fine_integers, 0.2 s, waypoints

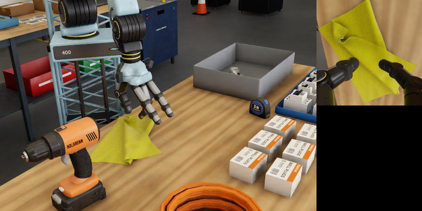R 570 182 88, 0 0 -100, 74 67 0, 37, tips 0 -31 176, 30 125 157, 0 29 178, -30 125 157. Camera 1695 116 641, -89 12 -43, 14 99 -3
56984,18240,8770,-12781,-28681,-39,3685,0,-3148,17568,3034,12460,15686,0,2867,17781,-3034,12468,15705

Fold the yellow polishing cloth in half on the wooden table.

62388,19804,8357,-11272,-29330,-78,3655,0,-3186,17582,3034,12447,15741,0,2910,17791,-3034,12442,15738
